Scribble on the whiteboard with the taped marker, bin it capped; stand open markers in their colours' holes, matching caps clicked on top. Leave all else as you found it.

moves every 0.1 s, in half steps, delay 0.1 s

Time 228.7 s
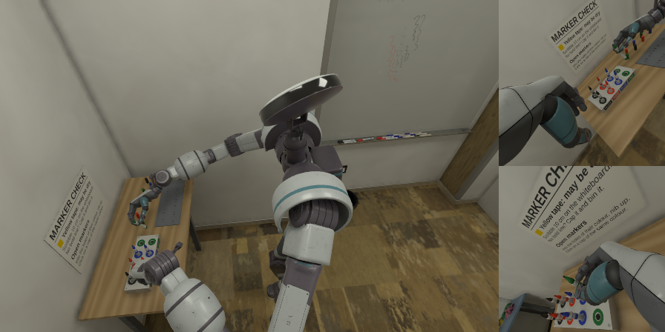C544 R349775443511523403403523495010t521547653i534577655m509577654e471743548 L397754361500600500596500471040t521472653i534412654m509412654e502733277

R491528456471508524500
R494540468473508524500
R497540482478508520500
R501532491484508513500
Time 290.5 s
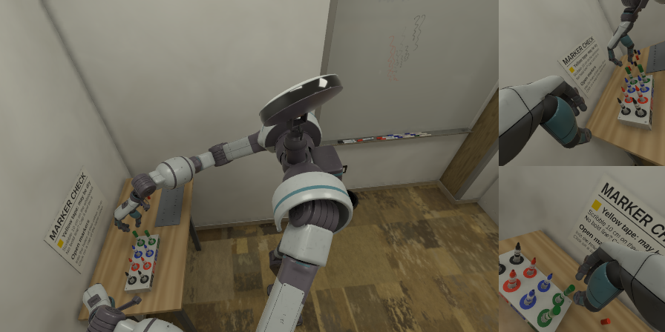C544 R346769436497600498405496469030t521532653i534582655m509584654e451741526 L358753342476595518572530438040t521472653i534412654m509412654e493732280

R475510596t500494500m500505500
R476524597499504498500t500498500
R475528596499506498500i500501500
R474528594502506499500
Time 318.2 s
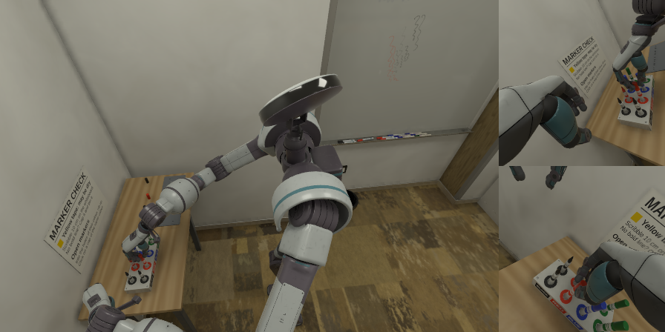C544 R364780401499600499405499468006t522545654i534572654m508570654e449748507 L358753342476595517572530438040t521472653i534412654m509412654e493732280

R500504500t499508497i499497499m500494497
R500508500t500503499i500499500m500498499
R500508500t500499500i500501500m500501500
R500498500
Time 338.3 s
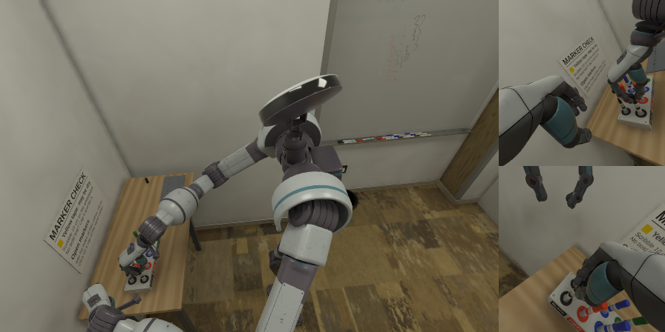C544 R365780384495600497405495468005t521544653i534567655m509571655e446749495 L358753342476595517572530438040t521472653i534412654m509412654e493732280

R500500500
Rt501507498i499497499m500495498
R500504500t500502499i500499499m500498499
R500508500t500499500i500501500m500501500
hold
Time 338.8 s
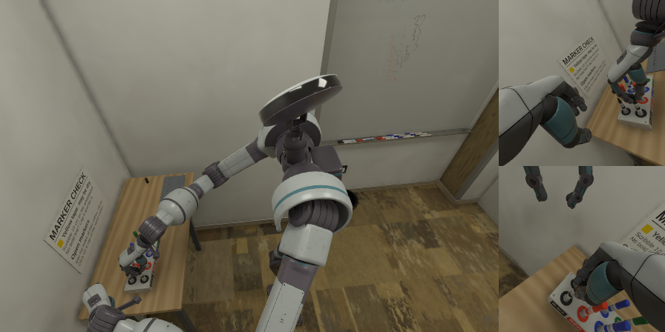C544 R365780384495600497405495468005t521543654i534567655m509571655e446749495 L358753342476595517572530438040t521472653i534412654m509412654e493732280

R500500500t500499500i500501500m500501500
R500482500i500501500m500501500
R500464500t500497500i500503500m500503500e486482503
R499450503t500494500i500510500m500507499
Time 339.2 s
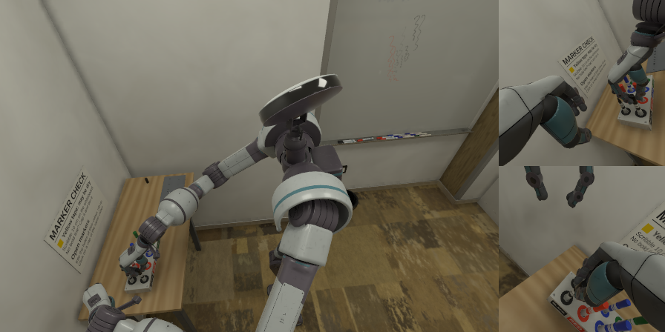C544 R366780384495600497405495468009t521542654i534569655m509573655e446749495 L358753342476595517572530438040t521472653i534412654m509412654e493732280

R498448511t500492500i499514500m500510499
R490456545t500490500i499513500m500510500
R480464581502502499500t500489500i499511500m500510500
R474480603t500491500i500508500m500508500
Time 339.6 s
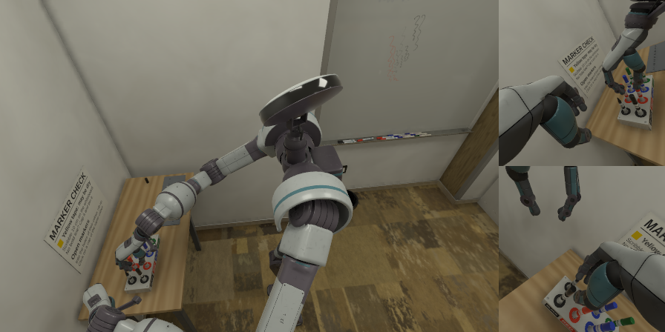C544 R365769388495600497405494468028t521534654i534582655m509583654e443744499 L358753342476595518572530438040t521472653i534412654m509412654e493732280

R474496609499502498500t500495500m500505500e514486580
R473502612m500502500e519484581
R474502609501504497500e521484576
R473500607e523484570
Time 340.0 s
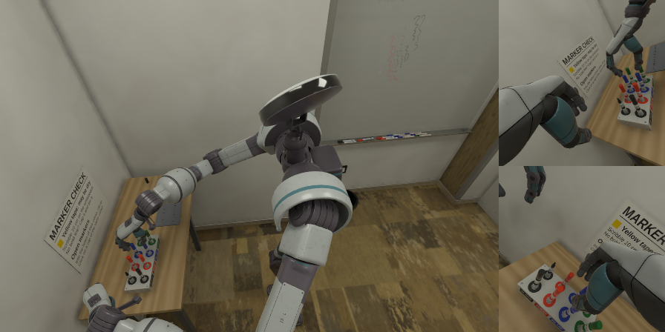C544 R359767411495600498405495470044t521526654i534590655m509590654e446741516 L358753342476595518572530438040t521472653i534412654m509412654e493732280

R473504607e525484570
R472504610500502500500e526482567
R474504609500504500500e527482564
R474508609499504498500e528482560
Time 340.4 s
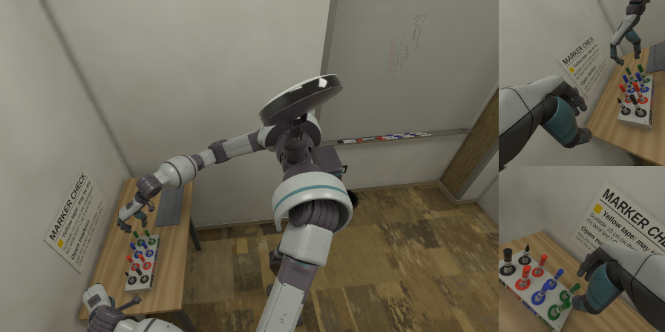C544 R353767434496600498404496471044t521526654i534590655m509590654e452738531 L358753342475595518572530438040t521472653i534412654m509412654e493732280

R473512607501504497500e528482556
R473514607e527482552
R475518606500502500500e528484549
R476522608499504498500
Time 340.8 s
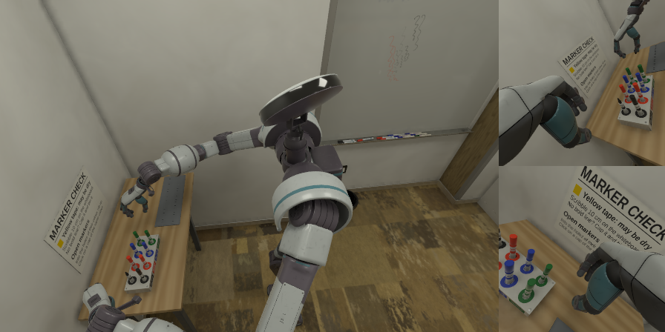C544 R347770458497600499404497474044t521526654i534590655m509590654e457734543 L358753342475595518572530438040t521472653i534412654m509412654e493732280

R473516607
R473518607500502500500
R475522606502504499500
R475520606
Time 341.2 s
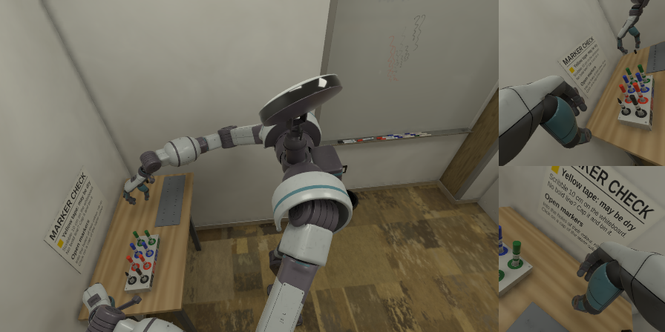C544 R341774481498600499403498475044t521526654i534590655m509591654e463730552 L358753342475595518572530438040t521472653i534412654m509412654e493732280

R473518607500504500500
R473520607e511480523
R473518607502502499500
R473516607502504499500
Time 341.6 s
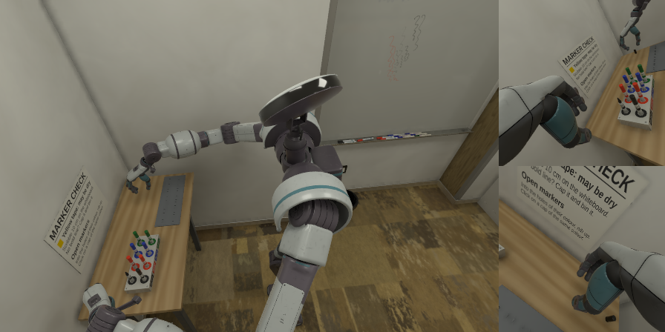C544 R335779505499600499402499478044t521526654i534590655m509590654e466727557 L358753342476595518572530438040t521472653i534412654m509412654e493732280

R475520606
R475522606
R475522606500504500500
R475530602
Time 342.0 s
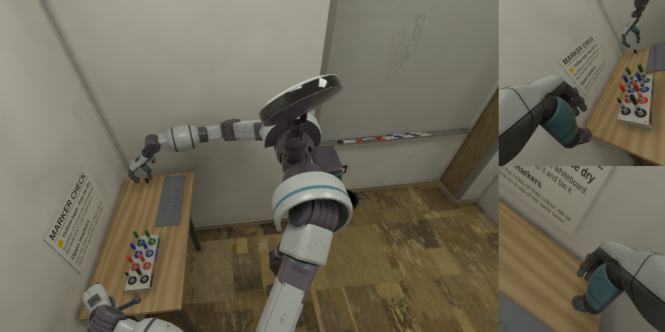C544 R329782528499600499402499479044t521526654i534590655m509591654e466724559 L358753342476595517572530438040t521472653i534412654m509412654e493732280

R476538593503504501500
R485542566
R493538537
R496522512
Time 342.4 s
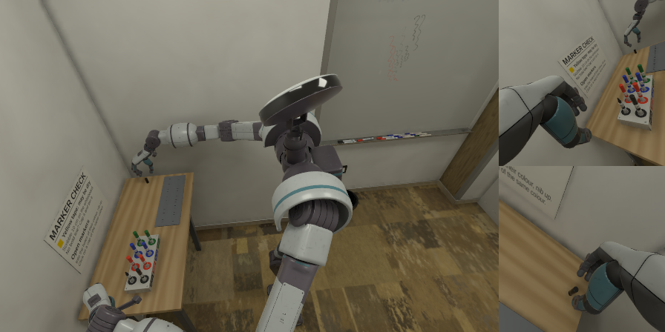C544 R325790547500600499402500482044t521526654i534590655m509590654e463724556 L358753342476595517572530438040t521472653i534412654m509412654e493732280

R499506503
R500498500502500499500
hold
hold
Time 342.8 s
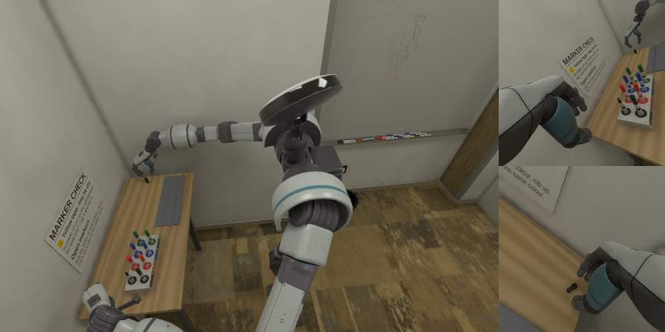C544 R324793549500600500402500482044t521526654i534590655m509590654e462725555 L358753342475595517572530438040t521472653i534412654m509412654e493732280

R488522496t500504500i500498500m500498500
R478540494t500507500i500494500m500495500
R479550491
R488546496t500506500i500494500m500495500
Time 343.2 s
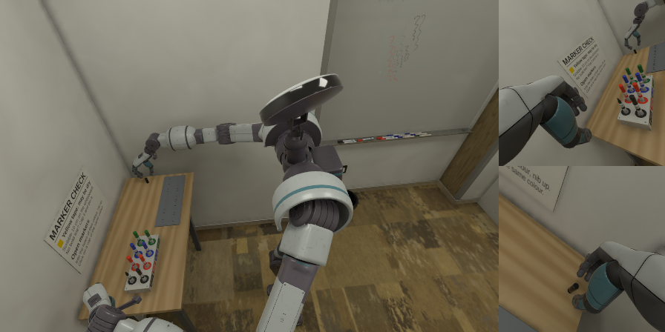C544 R322797548500600500402500482039t521529654i534588655m509589654e459726551 L358753342476595517572530438040t521472653i534412654m509412654e493732280

R497540499t500505500i500494500m500495500
R503530501t500505500i500494500m500495500
R501516502t500505500i500494500m500495500e497500499
Rt500505500i500494500m500495500e499496503
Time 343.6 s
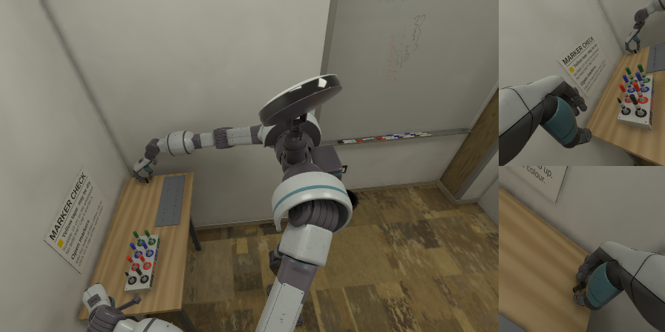C544 R321806548500600500402500482025t521536654i534580655m509582654e456729546 L358753342476595517572530438040t521472653i534412654m509412654e493732280

Rt500505500i500494500m500495500
Rt500505500i500494500m500495500
R502502499t500505500i500494500m500495500
Rt500506500i500494500m500495500
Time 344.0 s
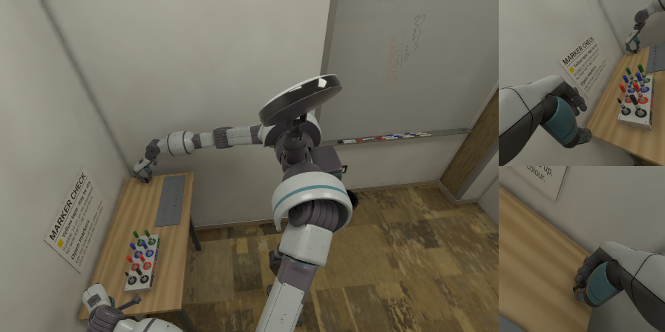C544 R320806548500600500402500482012t521541654i534573655m509576654e456728546 L358753342476595517572530438040t521472653i534412654m509412654e493732280

Rt500500499i500499499m500495500
Rt500503499i499497499m500499500
Rt501508497i499495498m500498498
Rt501511497
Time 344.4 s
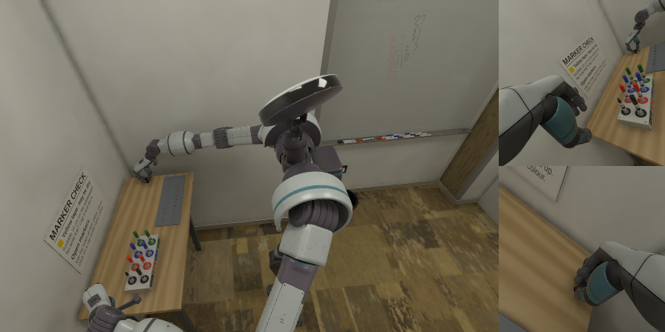C544 R321807548500600500402500482008t521542654i534570655m509572655e456728547 L358753342476595517572530438040t521472653i534412654m509412654e493732280

R500494500m499497498
R500486500t501508498
R500470500
R500456500
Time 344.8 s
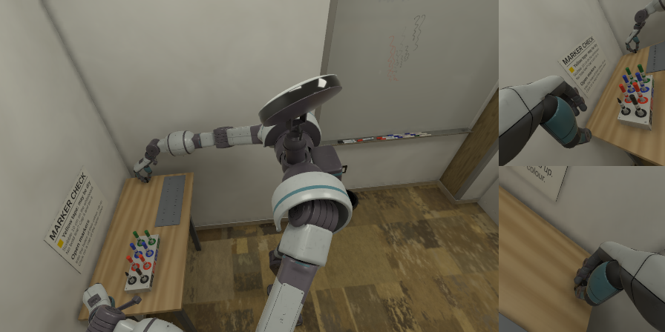C544 R321805548500600500402500482005t521545653i534569655m509573654e456728547 L358753342476595518572530438040t521472653i534412654m509412654e493732280

R501438491
R504420477
R509420451500498500500
R513440424t501508497i499495498m500495498
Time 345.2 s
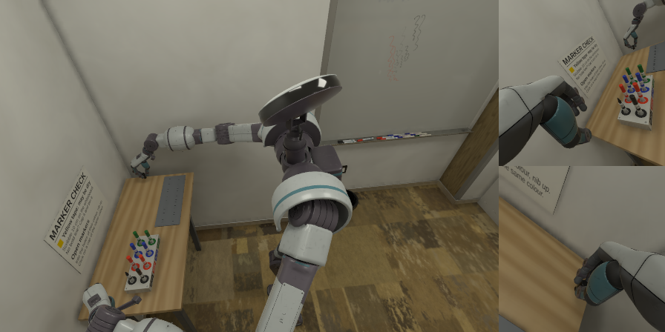C544 R321792546500600500402500482005t521545653i534569655m508573654e459724553 L358753342476595518572530438040t521472653i534412654m509412654e493732280

R516464404497496499500t501509497e510498509
R518474397t501510497e506500504
R518474397500498500500m500495498
R519480394499496498500
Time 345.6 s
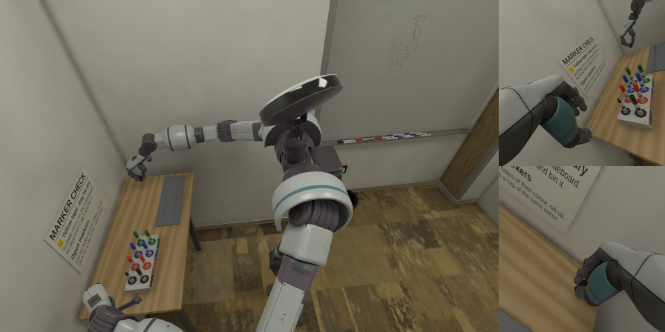C544 R325782527499600500402499480004t521545653i534568654m509573654e462723556 L358753342475595518572530438040t521472653i534412654m509412654e493732280

R517478395
R518476397
R519478396500496500500
R519480394
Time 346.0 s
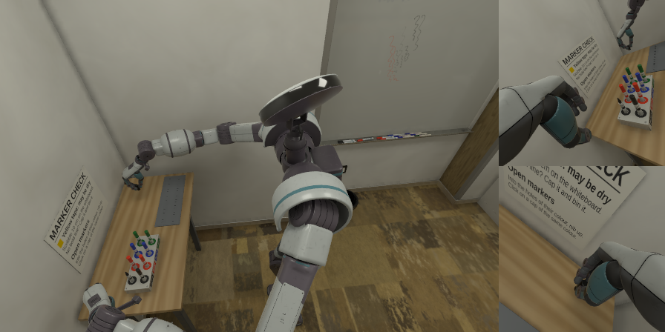C544 R329777504500600500402500479004t521546653i534568654m509573654e460726553 L358753342476595517572530438040t521472653i534412654m509412654e493732280

R517478395e479506474
R517476395499498498500
R518476397499496498500
R519480396
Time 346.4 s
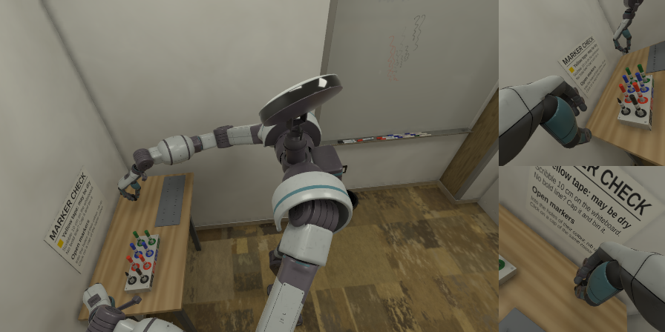C544 R333772481500600500403500477004t521546653i534568654m509573654e456728547 L358753342476595517572530438040t521472653i534412654m509412654e493732280

R519480396500496500500t500508498
R519478394
R517478395500498500500t500509498e468504452
R519482394500498500500t500509498e470504450
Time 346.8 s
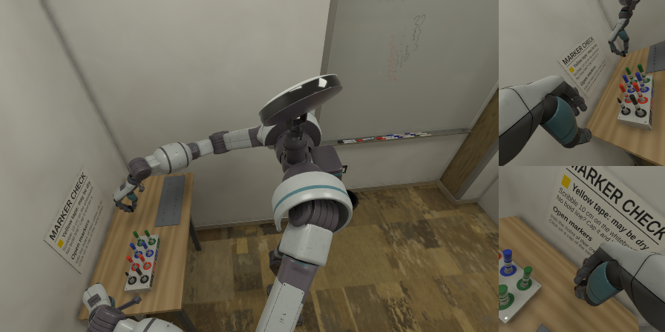C544 R337768458500600500403500474004t521545653i534568654m509573654e451731538 L358753342476595517572530438040t521472653i534412654m509412654e493732280

R519488394499496498500t500510497e472508444
R521494393t500508498e472510440
R519498394500498500500t500507498i499497499e473510437
R518502392501496502500t500506498m500496498e476512434
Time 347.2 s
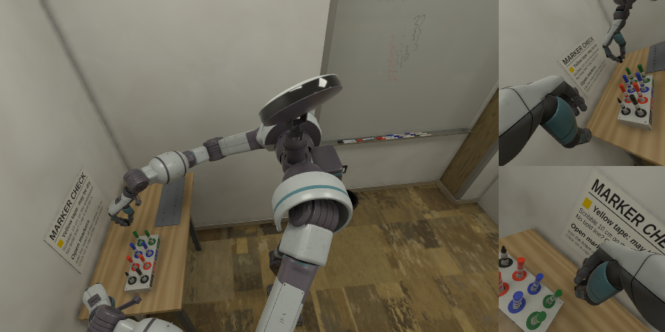C544 R342765435500600500404500472004t521546653i534568654m509573654e444732525 L358753342476595517572530438040t521472653i534412654m509412654e493732280

R518502392e478510431
R521502393500498500500e479508429
R521502393500498500500e480506426
R519502394500496500500e481506424
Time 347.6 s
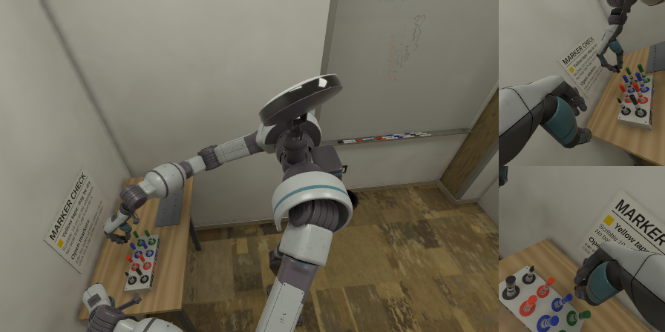C544 R346765412500600500404500470005t521545653i534568654m509573654e439734510 L358753342476595517572530438040t521472653i534412654m509412654e493732280

R519504394e483506423
R519512396498498501500e487506423
R515524419
R509532456500498500500
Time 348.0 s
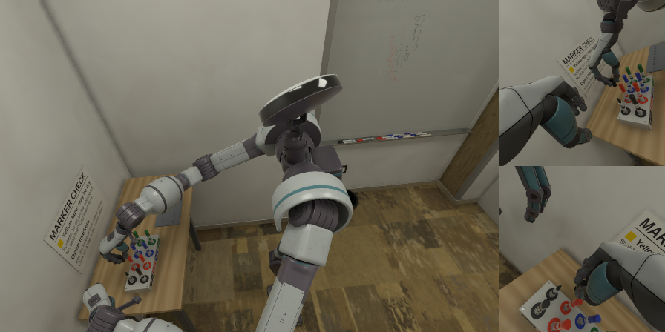C544 R350767389500600500405500469005t521545653i534568654m509573654e435735493 L358753342476595517572530438040t521472653i534412654m509412654e493732280

R504532488500498500500t501508497i498496499m500495498
Rt500507498i499497499m500496498
R499502503
hold
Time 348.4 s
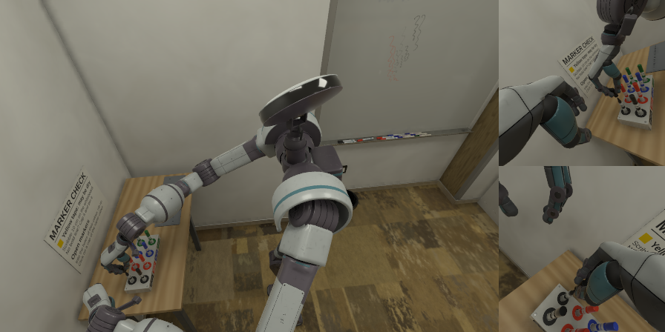C544 R352772383500600500405500468005t521545653i534568655m509573654e436737489 L358753342476595517572530438040t521472653i534412654m509412654e493732280

R500502500m500496499
hold
hold
R501506502496500501500
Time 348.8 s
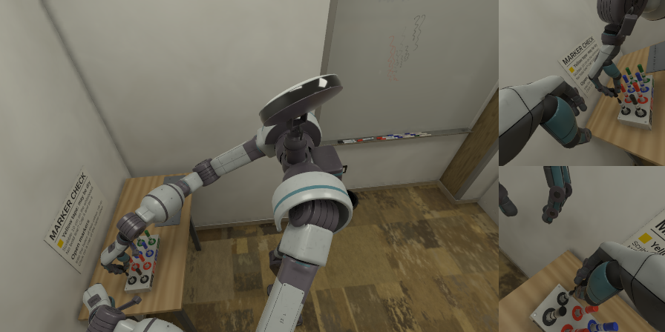C544 R351772383500600500405500468005t521545653i534568654m509573654e436737489 L358753342476595518572530438040t521472653i534412654m509412654e493732280

R503514501492500501500
R504522500
R502526499
R499528498
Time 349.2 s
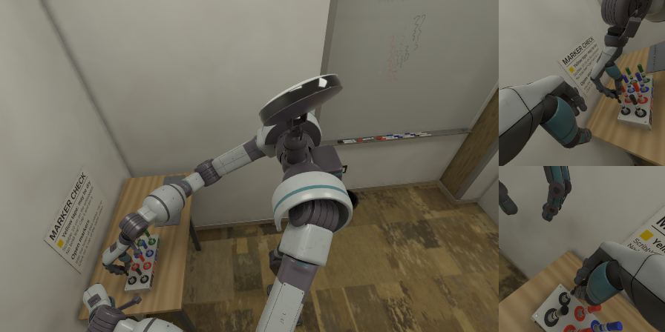C544 R352775383500600496405499468005t521545653i534568654m509573654e438740490 L358753342476595518572530438040t521472653i534412654m509412654e493732280

R499530498
R499524498
R500520500
R501514502
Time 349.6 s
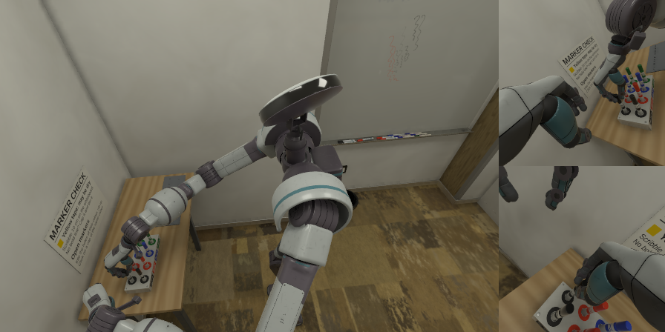C544 R352781383500600496405499468005t521545653i534568654m509573654e440742490 L358753342476595517572530438040t521472653i534412654m509412654e493732280

R501512502
Rt501508498i499496499m500495498
R500506500t501509498
R500500500t501510497m500494498
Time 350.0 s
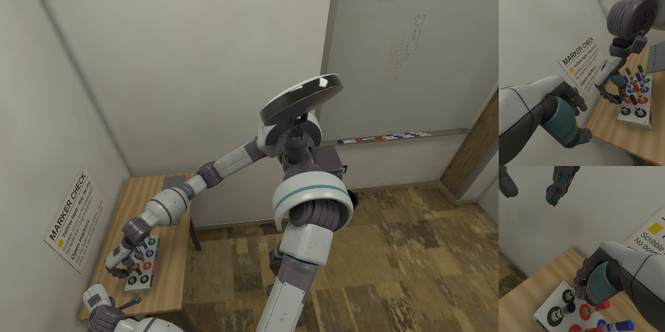C544 R352782383499600496405498468005t521545653i534568654m509573654e440742490 L358753342476595517572530438040t521472653i534412654m509412654e493732280

R500492500
R500492500
Rt500508498m500495498
Rt500506498i499497499
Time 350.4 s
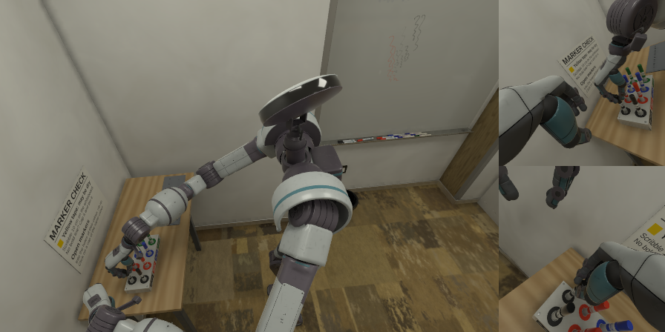C544 R352781383500600496405498468004t521546653i534568655m509573654e440742490 L358753342476595518572530438040t521472653i534412654m509412654e493732280

R500498500
R500500500t500505498m500497498
R500504500t500502500i500499500m500499500
R500508500t500500501i500501500m500501500
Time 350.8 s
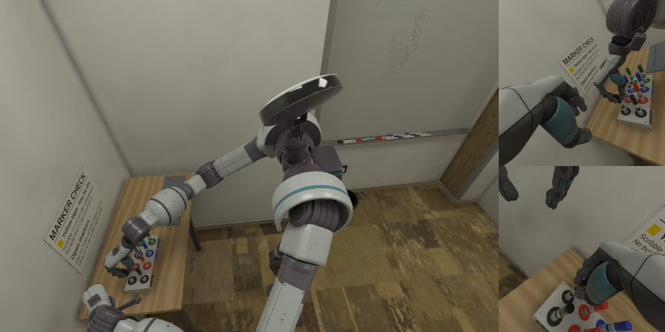C544 R352780383500600496405498468005t521545653i534568655m509573654e440742490 L358753342476595517572530438040t521472653i534412654m509412654e493732280

Rt500499500
R500498500i500501500m500501500
R500480500t500499499i500502500m500501500e491488506
R500462500t500497500i500504500m500503500
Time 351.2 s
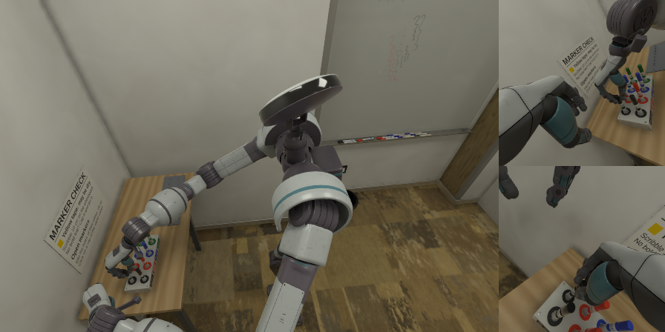C544 R352781383500600496405499468008t521543653i534569655m509574654e440742489 L358753342476595517572530438040t521472653i534412654m509412654e493732280

R500450500t500494500i500511500m500507500
R503444503t500491500i499514499m500511500
R516428513t501490500i499513500m500511500
R534416527t501489500i500510500m500511500
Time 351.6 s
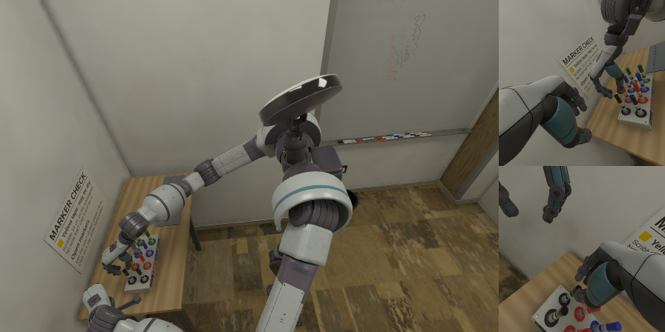C544 R352771383499600496405498468022t521538653i534579655m509581654e437739491 L358753342476595518572530438040t521472653i534412654m509412654e493732280

R556428545t500489500i500509500m500510500e502486555
R573448560t500491500i500507500e513496572
R582464567m500503500
R585474570m500499500
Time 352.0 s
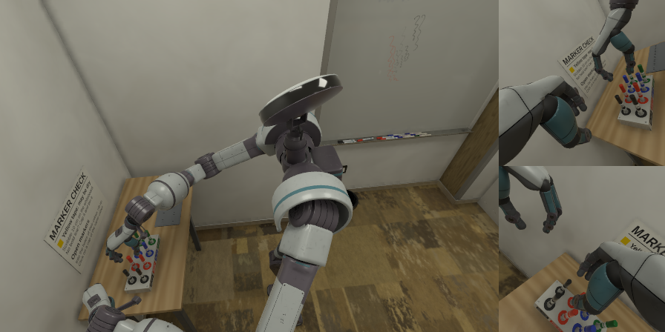C544 R363756392499600496405497468047t521525653i534591654m509594654e438736502 L358753342475595518572530438040t521472653i534412654m509412654e493732280

R586476567
R583478564m500499500
R565484552
R544490535e515494537
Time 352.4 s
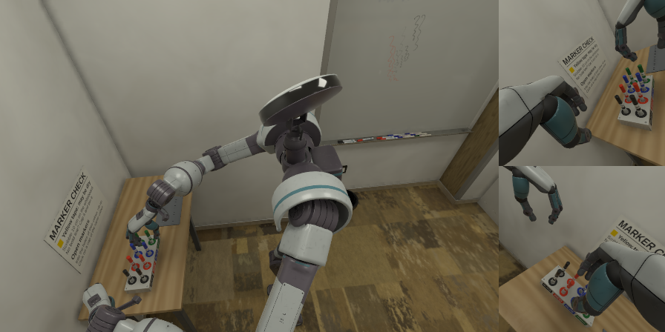C544 R381750406498600496405497468050t521523653i534593655m509593654e446739518 L358753342476595518572530438040t521472653i534412654m509412654e493732280

R521496515
hold
hold
hold
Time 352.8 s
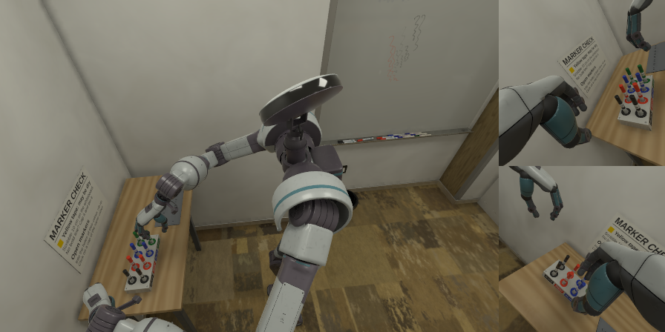C544 R387749411499600496405498468050t521523653i534593655m509593654e448739523 L358753342476595517572530438040t521472653i534412654m509412654e493732280

hold
hold
hold
hold
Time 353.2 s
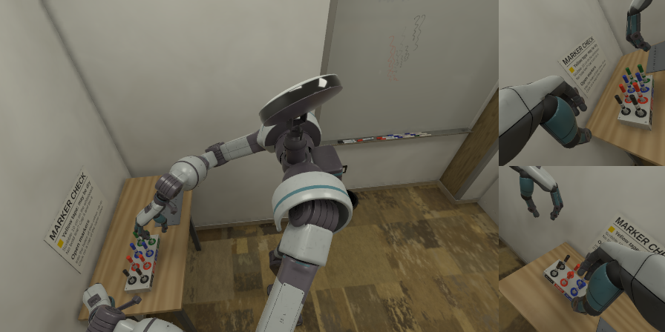C544 R387749411500600496405498468050t521523653i534593655m509593654e448738523 L358753342476595517572530438040t521472653i534412654m509412654e493732280

hold
hold
hold
hold
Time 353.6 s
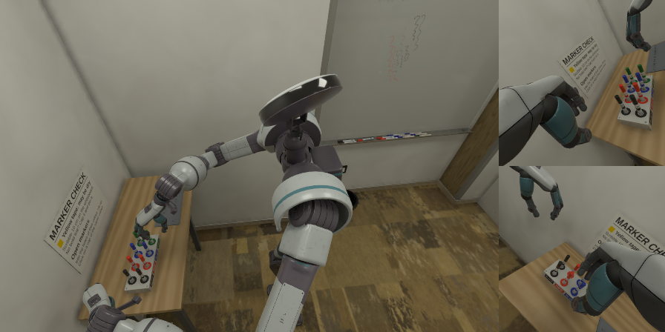C544 R387749411500600496405499468050t521523653i534593655m509593654e448738523 L358753342476595518572530438040t521472653i534412654m509412654e493732280

hold
hold
hold
hold
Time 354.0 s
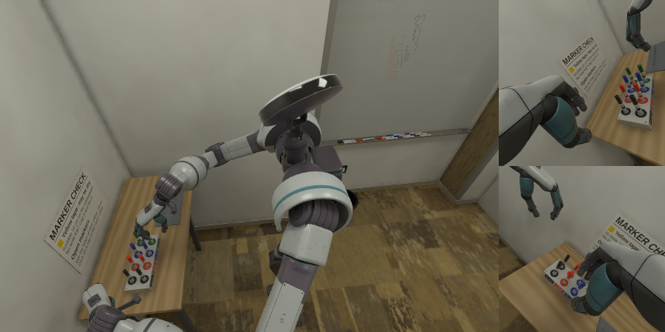C544 R387749411500600496405499468050t521523653i534593655m509593654e448738523 L358753342476595517572530438040t521472653i534412654m509412654e493732280

done
